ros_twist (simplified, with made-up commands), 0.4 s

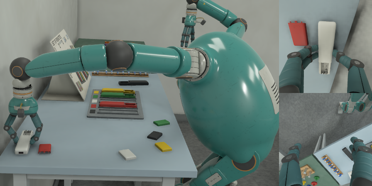R 283 -421 230, 0 0 -100, 0 100 0, 126, tips 0 -75 146, 12 74 147, -12 74 147. L 477 649 21, 0 0 -100, 84 55 0, 33, tips 0 25 145, 12 -24 146, -12 -24 147. Base. Camera -308 1510 537, 39 -87 -29, -90 -42 6

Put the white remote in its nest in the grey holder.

right_twist: {linear: {x: 0.000, y: 0.000, z: 0.000}, angular: {x: 0.00, y: 0.00, z: 0.00}}
right_gripper: {position: 0.126}
right_thumb: {thumb_x: 0.000, thumb_y: 0.000, thumb_z: 0.000}
right_index: {index_x: 0.000, index_y: 0.000, index_z: 0.000}
right_middle: {middle_x: 0.000, middle_y: 0.000, middle_z: 0.000}
left_twist: {linear: {x: -0.007, y: -0.055, z: 0.118}, angular: {x: 0.00, y: 0.00, z: -0.20}}
left_gripper: {position: 0.018}
left_thumb: {thumb_x: 0.000, thumb_y: 0.000, thumb_z: 0.000}
left_index: {index_x: 0.000, index_y: 0.000, index_z: 0.000}
left_middle: {middle_x: 0.000, middle_y: 0.000, middle_z: 0.000}
cmd_vel: {linear: {x: 0.000, y: 0.000}, angular: {z: 0.000}}
